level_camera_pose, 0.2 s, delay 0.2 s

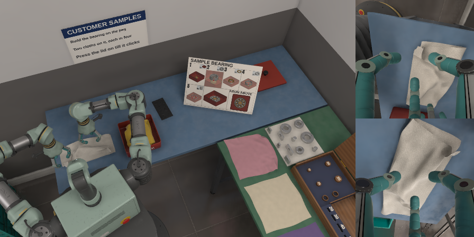R -462 1476 813, 5 100 -9, 20 -10 -97, 53, tips 0 -35 146, 29 18 147, -30 17 147. L -597 1460 679, 5 100 -8, -86 8 50, 53, tips 0 34 147, 30 -17 147, -30 -17 146. Base. Camera 1560, 0 84 54, 100 -1 0
R385869453505600491520490403053t500500500i500500500m500500500 L351865420505600492414508550053t500500500i500500500m500500500 B500500500

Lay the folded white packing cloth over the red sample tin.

R374874456501600497530497405053i500499500 L350866418502600498404503528052m501500500
